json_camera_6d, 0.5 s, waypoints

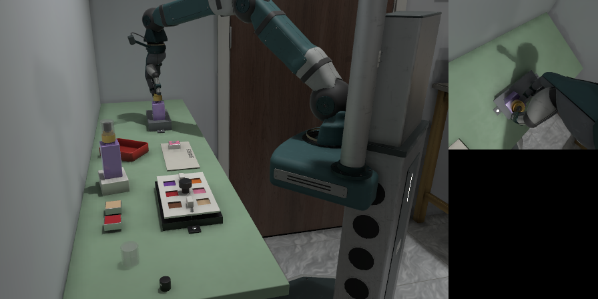R -224 -184 1320, 24 94 -23, -32 30 90, 16, tips 15 24 124, 16 67 125, 6 44 65. Camera 1218, 0 -93 -36
{"arm": {"position": [-0.224, -0.184, 1.320], "rotation": [-0.916, 0.147, -0.374, -0.319, 0.301, 0.899], "gripper": 0.016, "thumb": [0.015, 0.024, 0.124], "index": [0.016, 0.067, 0.125], "middle": [0.006, 0.044, 0.065]}}

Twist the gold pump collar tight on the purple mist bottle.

{"arm": {"position": [-0.218, -0.182, 1.318], "rotation": [-0.728, -0.247, 0.639, 0.547, 0.353, 0.759], "gripper": 0.001, "thumb": [0.016, 0.032, 0.123], "index": [0.016, 0.062, 0.124], "middle": [0.006, 0.044, 0.065]}}
